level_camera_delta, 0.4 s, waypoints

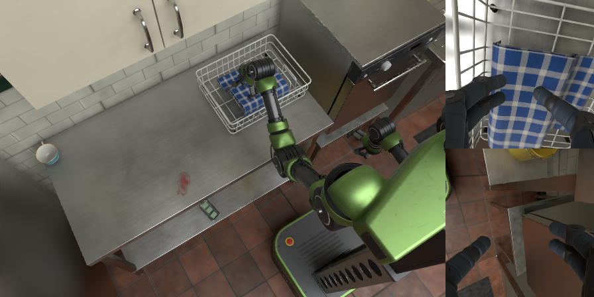R 551 1481 676, -26 87 43, -44 -50 74, 70, tips 0 -44 145, 12 43 147, -12 43 147. L 73 1299 847, 0 100 0, -57 0 82, 32, tips 0 25 145, 12 -24 146, -12 -24 147. Camera 2360, -2 91 41, 100 3 0

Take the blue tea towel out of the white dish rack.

R500500499500500500499t500500500i500501500m500501500 L500538500500500500499t500500500i500500499m500500499
